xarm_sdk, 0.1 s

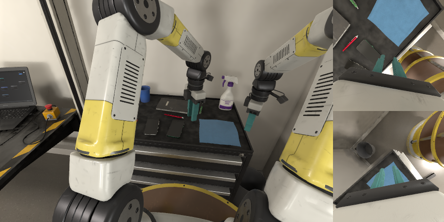R 577 -274 111, 0 0 -100, -89 46 0, 28. L 582 -16 138, 0 0 -100, -89 -46 0, 28. Camera -47 12 572, 83 12 -55, 15 -99 0
right.set_servo_cartesian([576.8, -274.2, 110.8, 179.9, -0.1, -117.5])
right.set_gripper_position(217)
left.set_servo_cartesian([582.3, -16.1, 137.9, 179.9, 0.3, -62.5])
left.set_gripper_position(218)

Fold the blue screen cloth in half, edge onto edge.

right.set_servo_cartesian([575.0, -262.2, 97.8, 179.8, -0.1, -108.5])
left.set_servo_cartesian([578.2, -42.9, 120.2, 179.7, -0.1, -72.0])
